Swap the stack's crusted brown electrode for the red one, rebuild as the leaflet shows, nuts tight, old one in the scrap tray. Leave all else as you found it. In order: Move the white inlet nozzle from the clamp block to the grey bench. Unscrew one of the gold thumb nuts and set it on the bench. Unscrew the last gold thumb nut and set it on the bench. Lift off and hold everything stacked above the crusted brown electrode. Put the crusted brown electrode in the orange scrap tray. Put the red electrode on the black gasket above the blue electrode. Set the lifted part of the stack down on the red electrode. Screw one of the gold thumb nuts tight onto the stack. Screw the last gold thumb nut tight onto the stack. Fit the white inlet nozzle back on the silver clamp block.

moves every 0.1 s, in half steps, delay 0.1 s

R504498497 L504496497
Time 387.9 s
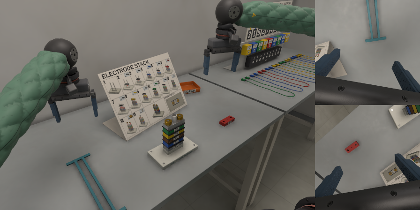C530 R560573436500600500404500473110e685539440 L430595392500600500404500473110e421577272

R513498506 L522494499500506500500
R531498520 L551490501500518500500e498496518
R551496535 L577486506500528500500
R567496547 L598486507500534500500
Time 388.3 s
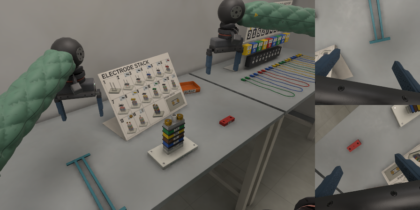C530 R564573439500600500404500473110e687540440 L437594392500600500402500482110e421577273

R574498553e553524501 L608482508500536500500
R571498551e550520497 L606484506500538500500
R560496544e540516499 L604484506500538500500e507458535
R547496534 L606486506500538498500e510450543
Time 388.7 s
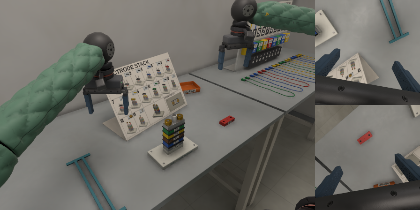C530 R579573451500600500404500473110e701544440 L460592394499600500401499510110e421572278

R529496518 L606484506500538498500e510452545
R513498506 L606484506500538500500e513450551
L606484508500538500500e513450555
L608484508500538498500e518446558
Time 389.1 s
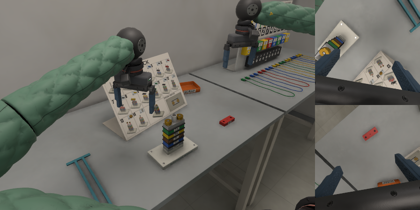C530 R583573455500600500404500473110e706545439 L482589396499600500407499538110e424561286

L608484508500538498500e520448560
L608484506502538500500e525448565
L596486505502534500500e522456560
L577488504500526498500e521464552
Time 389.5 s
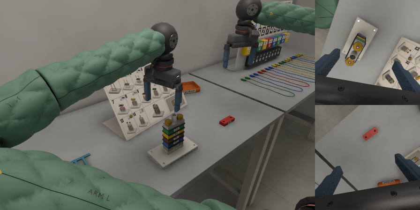C530 R583573455500600500404500473110e706545439 L505586398499600500422499562110e428550298

L549490502500518498500e515478536
L520494501
hold
hold
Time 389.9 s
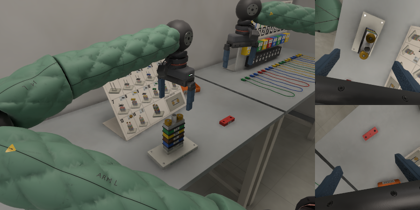C530 R583573455500600500404500473110e705545439 L513585399500600500429499570110e431544304

L504496497
hold
hold
R506496497 L506494497
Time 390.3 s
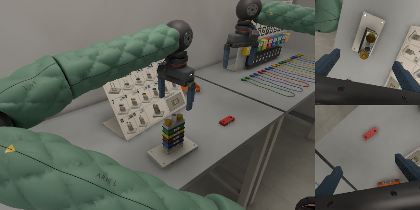C530 R583573455500600500404500473110e706545439 L513585398500600500429500570110e431544304

R506496497 L506494497
R506496497
hold
hold
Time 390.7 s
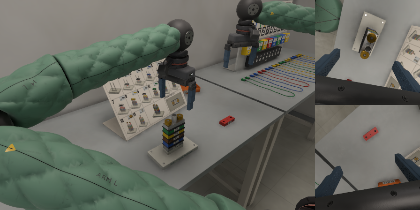C530 R584573454500600500404500473110e706545439 L514585398500600500429500570110e431544304

L501522496500500500460
L499546494500500500460
L499554494500500500460
L500546498e495514509
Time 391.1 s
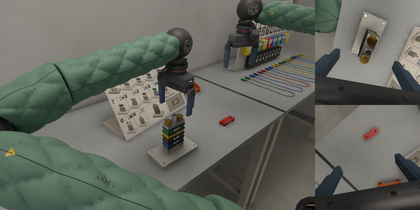C530 R584573454500600500404500473110e706545439 L513592398500600500429500570099e430547304

L502536498500500500460
L504520497500500500466
L504508497
hold
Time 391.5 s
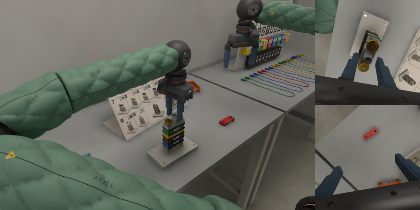C530 R584573454500600500404500473110e706545439 L513599398500600500429500570036e429550304

L502498500
L502498500500500500464
hold
L504496497
